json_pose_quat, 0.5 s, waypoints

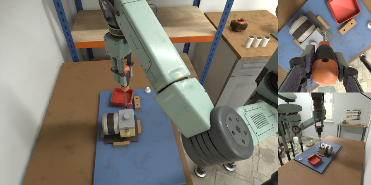R 655 -187 258, 0 0 -100, -77 -63 0, 31. Camera 710 239 632, -16 -67 -73, -97 23 0
{"arm": {"position": [0.655, -0.187, 0.258], "rotation": [0.001, 0.903, -0.429, 0.000], "gripper": 0.031}}

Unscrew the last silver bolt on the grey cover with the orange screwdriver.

{"arm": {"position": [0.654, -0.189, 0.251], "rotation": [-0.001, 0.966, -0.257, -0.003], "gripper": 0.021}}
